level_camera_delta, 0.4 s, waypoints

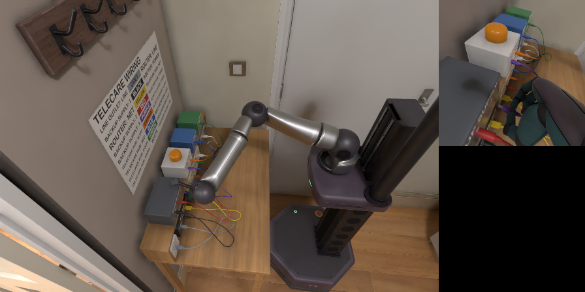R -181 895 559, -43 90 1, 16 7 98, 0, tips 18 35 106, 19 56 108, 7 45 63, -11 43 56, -22 42 51. Base. Camera 1845, -5 73 68, 100 6 0

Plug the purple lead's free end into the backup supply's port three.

R493500501501499501499t501506498i501495497m500500500r500500500l500500500 B500500500
